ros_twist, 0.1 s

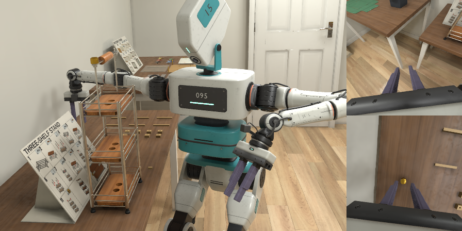R -78 -823 64, 0 0 -100, -34 94 0, 44. L 472 233 117, 57 -30 -76, -46 -89 0, 32. Base. Camera 1500 557 729, -85 -43 -31, -44 90 -4

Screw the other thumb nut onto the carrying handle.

right_twist: {linear: {x: 0.000, y: 0.000, z: -0.011}, angular: {x: 0.00, y: 0.00, z: 0.00}}
right_gripper: {position: 0.040}
left_twist: {linear: {x: 0.000, y: 0.000, z: 0.000}, angular: {x: 0.00, y: 0.00, z: 0.00}}
left_gripper: {position: 0.032}
cmd_vel: {linear: {x: 0.000, y: 0.000}, angular: {z: 0.00}}
